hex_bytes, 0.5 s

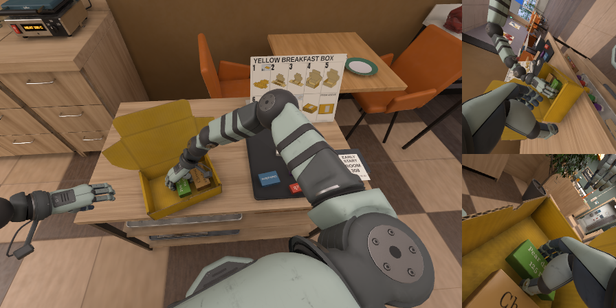R -187 668 321, 0 100 0, -91 0 -41, 54, tips 12 6 105, 17 72 105, 3 72 105, -11 72 102. L -365 517 194, 4 95 30, -89 17 -42, 48, tips 13 -9 105, 18 -69 105, 3 -70 105, -10 -70 102. Base. Head -25 55. Camera 1430, 0 82 57, 100 0 0

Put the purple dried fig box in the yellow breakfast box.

82574334C8017FB81D58B80080D8008008008008008008008008008008028057FF800800800669800800800800800800800800800800800800800800800800800
